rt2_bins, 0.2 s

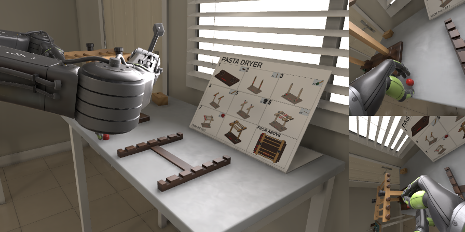R 543 6 253, -10 100 -1, 86 8 -51, 0, tips 15 46 123, 23 51 126, 5 49 124, -10 43 56, -22 42 51. L 465 82 23, -1 0 -100, -87 -49 1, 38, tips 15 -20 124, 24 -73 125, 6 -73 126, -10 -40 66, -21 -39 59. Base. Camera 123 -796 401, 55 77 -33, 81 -58 0

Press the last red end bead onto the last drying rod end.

0 128 128 128 128 128 128 255 128 128 128 128 128 128 128 128 128 128 128 128 128 128 128 128 128 126 128 128 128 155 128 128 128 128 128 128 128 128 128 128 128 128 128 128 128 128 128 128
